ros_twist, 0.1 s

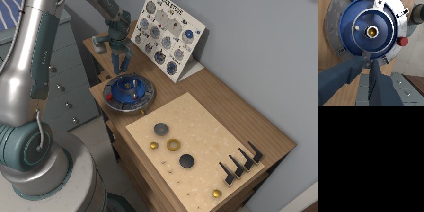R 496 258 118, -15 3 -99, -96 23 15, 16. Camera 70 -460 893, 43 45 -78, 72 -69 -1

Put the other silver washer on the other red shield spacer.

twist: {linear: {x: 0.007, y: 0.005, z: -0.057}, angular: {x: -0.02, y: 0.02, z: 0.01}}
gripper: {position: 0.015}
